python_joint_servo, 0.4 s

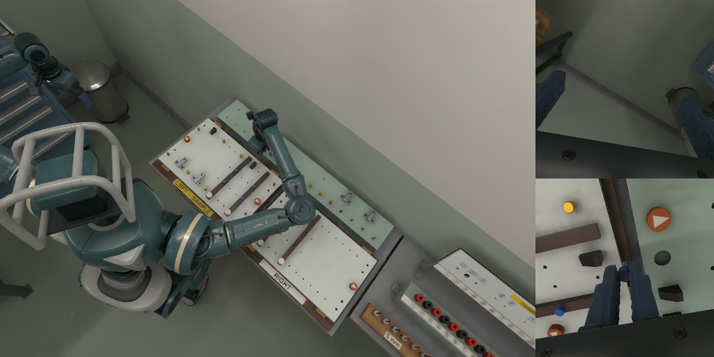R joints 93 54 -80 99 -87 102 -23, 469 -276 61, 1 0 -100, 93 -37 1, 12. L joints 0 122 21 110 127 -96 28, 339 362 194, 0 0 -100, 0 100 0, 110. Torso joints 254. Base. Camera -59 -402 1047, 40 6 -91, 34 -94 9
right.servo_j([1.617, 0.951, -1.390, 1.731, -1.520, 1.773, -0.407])
right.gripper.move(0.012)
left.servo_j([-0.008, 2.121, 0.368, 1.926, 2.212, -1.669, 0.496])
left.gripper.move(0.110)
torso.move(0.254)
base.move(0.000, 0.000, 0.000)

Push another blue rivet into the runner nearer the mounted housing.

right.servo_j([1.593, 1.276, -1.349, 1.932, -1.484, 1.792, -0.529])
right.gripper.move(0.000)
